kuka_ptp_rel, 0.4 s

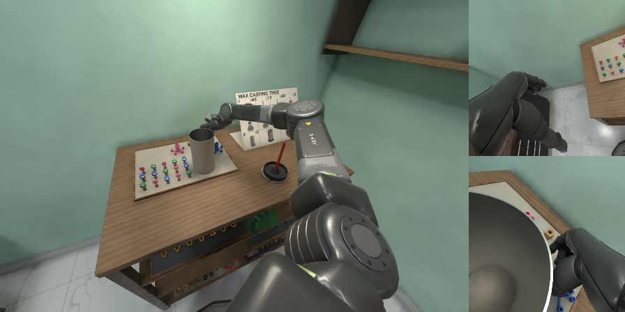R joints 109 63 -123 67 123 -38 -7, 599 -465 73, 0 24 -97, 100 1 0, 21, tips 15 22 124, 15 72 125, 6 44 74, -10 40 66, -21 39 59. L joints 140 20 -67 88 97 -116 71, 367 50 510, 0 1 -100, -100 0 0, 96, tips 15 12 123, 21 -106 124, 4 -106 125, -13 -107 122, -28 -104 102. Torso joints 251. Head -49 37. Camera 97 -68 530, 48 -60 -64, -75 -66 6

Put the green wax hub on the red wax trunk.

R: PTP_REL {A1 -2.59, A2 -0.06, A3 0.76, A4 0.01, A5 0.26, A6 1.90, A7 -0.66}
R: GRIP(20.9)
